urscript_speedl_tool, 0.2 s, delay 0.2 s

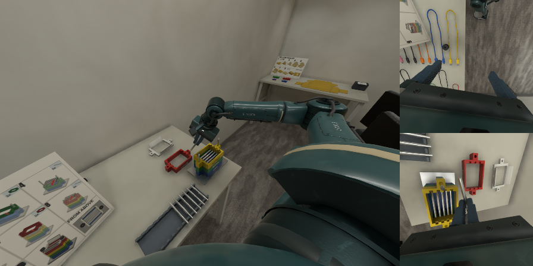R -13 403 463, -32 92 21, -83 -38 41, 7. L -431 354 -274, 0 100 0, 58 0 -81, 110. Base. Head -36 37. Camera 581, 0 61 80, 100 0 0

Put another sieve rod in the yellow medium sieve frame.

speedl(in_tool([-0.017, -0.061, 0.065, -0.07, -0.14, 0.28]), a=5) # right
rq_move(254) # right
speedl(in_tool([0.000, 0.000, 0.000, 0.00, 0.00, 0.00]), a=5) # left
rq_move(0) # left
set_base([0.000, 0.000, 0.00])
set_head([0.00, 0.00])
